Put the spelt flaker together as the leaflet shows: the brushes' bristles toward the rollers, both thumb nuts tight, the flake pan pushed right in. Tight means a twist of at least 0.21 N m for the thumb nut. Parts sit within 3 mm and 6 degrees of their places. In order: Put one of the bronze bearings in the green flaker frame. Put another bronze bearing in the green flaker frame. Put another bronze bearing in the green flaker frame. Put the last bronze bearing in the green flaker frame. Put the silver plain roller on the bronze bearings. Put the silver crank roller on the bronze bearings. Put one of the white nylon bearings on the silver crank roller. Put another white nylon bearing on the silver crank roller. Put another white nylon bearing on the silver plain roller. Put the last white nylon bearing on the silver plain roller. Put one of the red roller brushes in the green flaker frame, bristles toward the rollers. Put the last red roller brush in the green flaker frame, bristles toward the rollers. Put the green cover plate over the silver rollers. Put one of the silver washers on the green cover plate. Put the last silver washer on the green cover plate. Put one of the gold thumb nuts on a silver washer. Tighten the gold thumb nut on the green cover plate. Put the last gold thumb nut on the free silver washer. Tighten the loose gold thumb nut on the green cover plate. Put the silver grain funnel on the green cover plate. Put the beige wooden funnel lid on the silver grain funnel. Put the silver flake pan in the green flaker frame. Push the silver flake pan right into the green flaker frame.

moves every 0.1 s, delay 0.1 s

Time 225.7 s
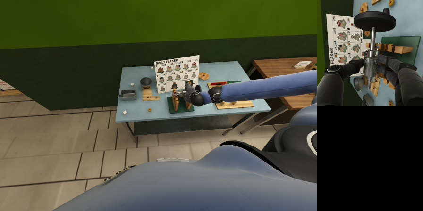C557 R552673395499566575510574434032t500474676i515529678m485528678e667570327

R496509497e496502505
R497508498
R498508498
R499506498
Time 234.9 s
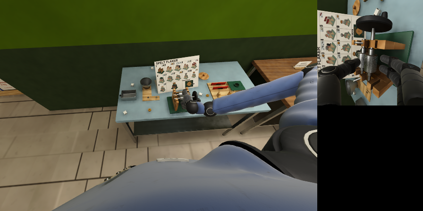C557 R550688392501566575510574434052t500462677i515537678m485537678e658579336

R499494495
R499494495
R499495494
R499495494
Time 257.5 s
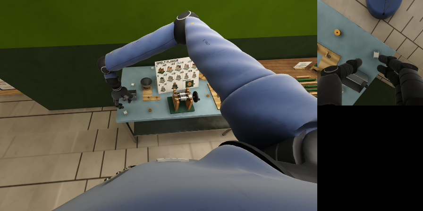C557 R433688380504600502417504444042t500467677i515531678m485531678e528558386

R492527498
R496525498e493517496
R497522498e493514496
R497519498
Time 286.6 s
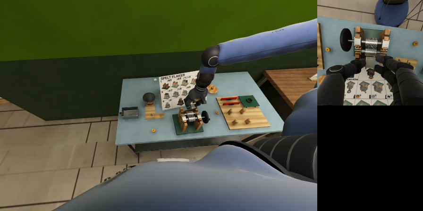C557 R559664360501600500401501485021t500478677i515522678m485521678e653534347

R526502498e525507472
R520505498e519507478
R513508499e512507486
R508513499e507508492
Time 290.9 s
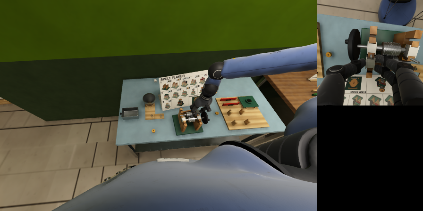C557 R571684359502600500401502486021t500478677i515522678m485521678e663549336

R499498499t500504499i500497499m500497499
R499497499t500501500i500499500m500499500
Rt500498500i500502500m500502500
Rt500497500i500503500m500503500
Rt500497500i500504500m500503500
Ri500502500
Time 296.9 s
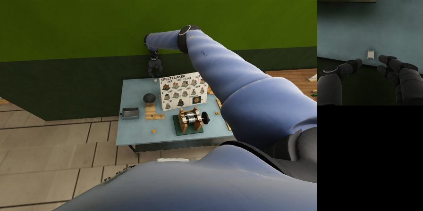C557 R492703476503600500402503482042t500467676i515532678m485531678e535569385

R501512498
R500508497
R499504497
hold
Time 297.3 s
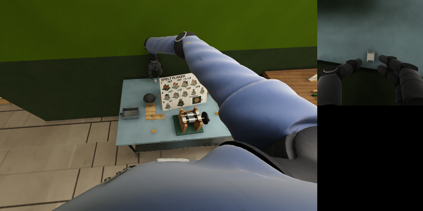C557 R492709476503600501402503482042t500467676i515532678m485531678e532574384

hold
hold
R501500497i500499499
R501503497500499499500
R501507496t500503500i500497500m500498500e483516494
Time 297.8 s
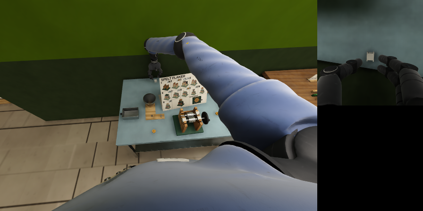C557 R492709477503600501402503482041t500467676i515531678m485531678e532575384

R500509496500499500500t500502500i500498500e484517493
R501511496500499500500t500502500e483520492
R501511496t500499500i500501500m500501500e480522490
R500511495t500500501i500500501m500499500e479523490
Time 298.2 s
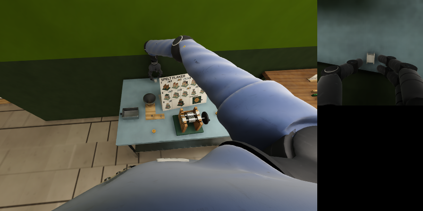C557 R492713476503600501402503481038t500469676i515529678m485530678e529579382

R500508497e479521490
R501507496i500499500m500499500e481521490
R501505496e483519491
R501503496e485516492
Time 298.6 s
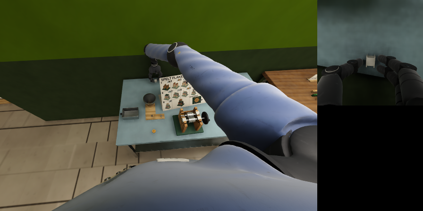C557 R492718476503600500402503480038t500469677i515529679m485529678e524585380

R501502496e487514493
R501500496t500500499e489511494
Re491509495
Re492508496
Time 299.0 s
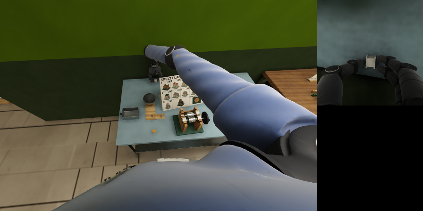C557 R492720477503600501402503480037t500469677i515529678m485529678e522587378

Re492508496
Re492508496
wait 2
R501498494
Re494507497
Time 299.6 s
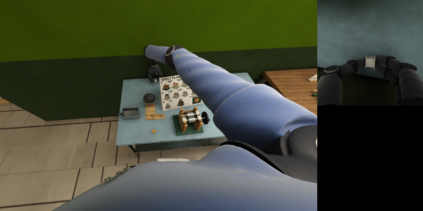C557 R492720477503600501402503480037t500469676i515529678m485529678e522587379

Re492508496
R501498495e491509495
Re491509496
Re491509496
Re491508496
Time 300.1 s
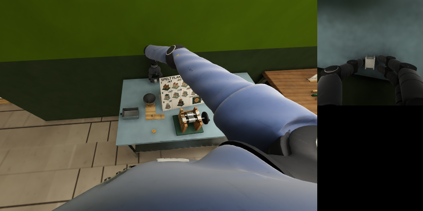C557 R492720476503600501402503480037t500469676i515529678m485529678e523586379

Re491508496
Re491509496
Re491509496
R500496496t500504500i500495500m500496500
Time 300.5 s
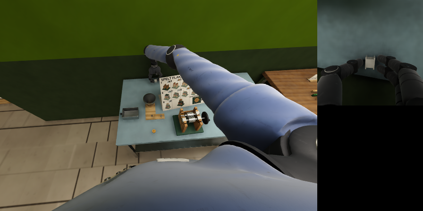C557 R492720476503600501402503480037t500469676i515529678m485529678e523586379

hold
Rt500504500i500495500m500496500
Rt500504500i500495500m500496500
Rt500504500i500495500m500496500
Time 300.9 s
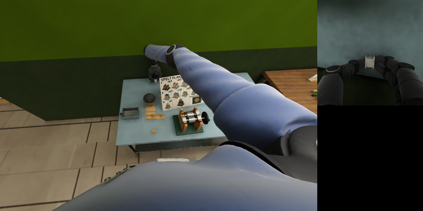C557 R492720476503600501402503480029t500473676i515524678m485525678e523586379

Rt500504500i500495500m500496500
Rt500504500i500495500m500496500
Rt500499500i500500499m500496500
Rt500502499i500498499m500499500
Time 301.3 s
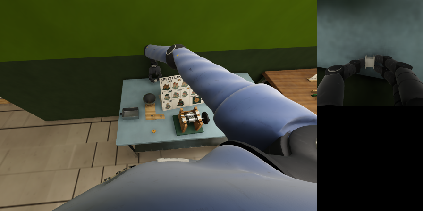C557 R492720476503600501402503480022t500476677i515520679m485522678e523586379

Rt500505498i500496498m500497499
Rt500508498i500494499
hold
Rm500496498
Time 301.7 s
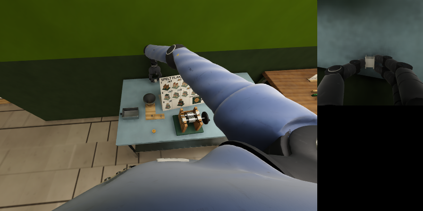C557 R492720476503600501402503480021t500477676i515520678m485521678e523586379

Ri500494498
hold
hold
hold
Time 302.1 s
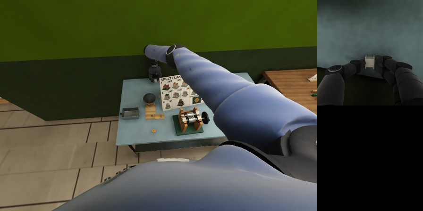C557 R492720476503600501402503480021t500477676i515520678m485521677e523586379

R502498494
R502498493
hold
R501497495
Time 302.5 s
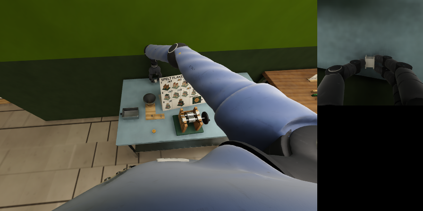C557 R492720476503600501402503481021t500477676i515520678m485521677e525585380

hold
hold
R501495497
R501491497
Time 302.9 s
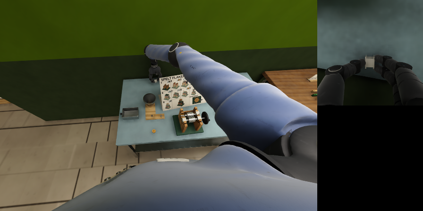C557 R492720475503600501402503480021t500477676i515520678m485521677e526584380

R501487496
R502484496
R503480496
R501475496
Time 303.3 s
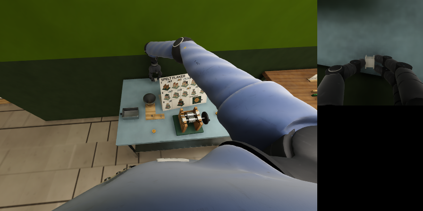C557 R493714475503600501402504480021t500477676i515520678m485521677e530580382

R501471497
R500468497
R500464498
R499461498
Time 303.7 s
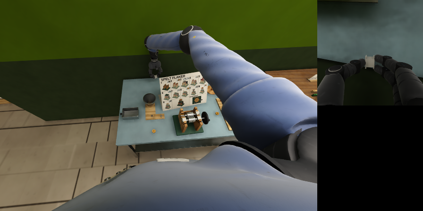C557 R493702475503600501402504480021t500477676i515520678m485521677e538569386

R500458498
R500455498
R500453497e499473502
R500453497e498473501
